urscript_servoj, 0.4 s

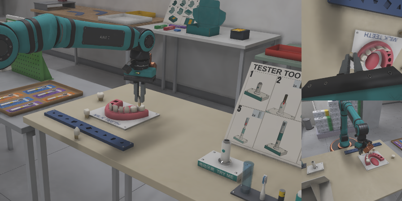R joints -13 18 83 -1 80 -25, 814 174 909, 0 -1 -100, -62 78 -1, 12. Camera 93 -993 1404, 52 78 -34, 84 -54 2
servoj([-0.2299, 0.3071, 1.4484, -0.0103, 1.3877, -0.4385])
rq_move(228)

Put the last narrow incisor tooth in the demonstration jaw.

servoj([-0.3361, 0.2913, 1.4721, -0.0054, 1.3751, -0.6281])
rq_move(234)
